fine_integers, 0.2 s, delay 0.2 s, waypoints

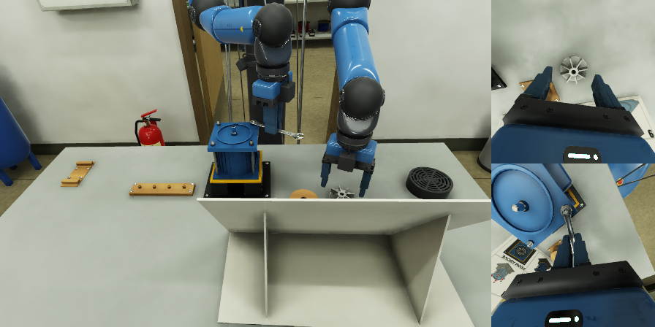R 452 11 160, 0 0 -100, -86 51 0, 10. L 536 174 46, 0 0 -100, 40 92 0, 76. Camera 1042 -4 525, -78 -7 -63, -5 100 -6
45195,1118,15967,15604,-27218,49,966,53618,17382,4581,6449,30731,-2,7607

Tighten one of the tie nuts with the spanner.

45191,1117,16567,15740,-27166,-28,671,53603,17428,4606,6385,30764,-12,7607
